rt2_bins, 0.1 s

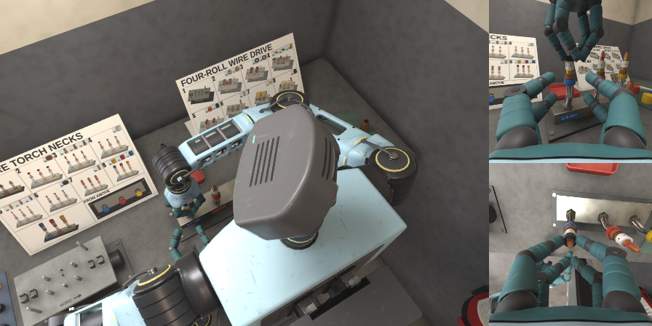R 338 123 175, 0 0 -100, 9 -100 0, 14, tips 18 -16 131, 19 15 131, -19 6 131, -19 -6 130. L 290 151 120, 90 -38 22, -39 -92 0, 42, tips 19 29 131, 19 -30 132, -19 -29 131, -19 29 131. Base. Camera -88 165 1079, 45 -23 -86, -49 -87 -2

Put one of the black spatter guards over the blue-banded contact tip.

0 128 128 128 128 128 128 214 128 126 128 128 130 128 128 130 128 128 126 128 128 128 128 128 128 128 159 128 128 128 128 128 128 128 128 128 128 128 128 128 128 128
